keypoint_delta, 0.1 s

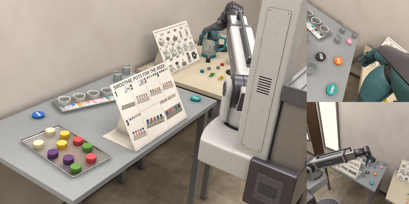R 312 578 1870, 0 100 0, -68 0 74, 93, tips 15 -9 122, 24 103 119, 6 104 123, -9 32 81, -18 32 73. Base. Camera 914, 3 44 90, 100 -6 0

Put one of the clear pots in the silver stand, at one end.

R482522500502500508497500490t500505500i500496501m500495500r500499496l500500498
